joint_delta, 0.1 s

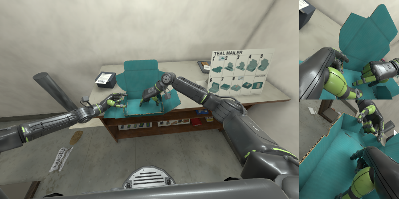R joints 62 25 -66 78 89 -67 -47, 507 -26 834, 1 1 -100, 1 100 1, 67, tips 16 -10 123, 15 101 125, 6 43 75, -10 41 66, -22 39 60. L joints 61 58 -95 98 47 18 105, 503 114 893, 1 -98 -18, -100 -1 3, 52, tips 17 -2 125, 16 -93 126, 6 -44 72, -10 -41 64, -22 -39 58. Torso joints 385. Base. Head -4 49. Camera 99 -4 1351, 66 -5 -75, -7 -100 0

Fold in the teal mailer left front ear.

R493500496495496504496485t502503501i500491502m500500500l500500499 L518505492508498495520503t498503500i500498499m500500501r500500501l500500501 B500500500
